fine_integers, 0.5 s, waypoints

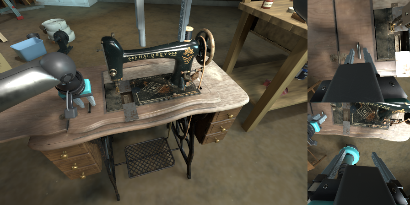R 418 -133 283, 0 0 -100, 0 -100 0, 80. L 526 101 29, 42 0 -91, 0 -100 0, 26. Camera 88 -22 430, 68 -19 -71, -27 -96 0
41812,-13338,28251,31413,13,1,8000,52618,10135,2897,-30656,28,-6775,2650

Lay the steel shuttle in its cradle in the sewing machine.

41813,-13338,28253,31414,14,1,8000,52883,10142,1555,-30657,18,-6797,2650
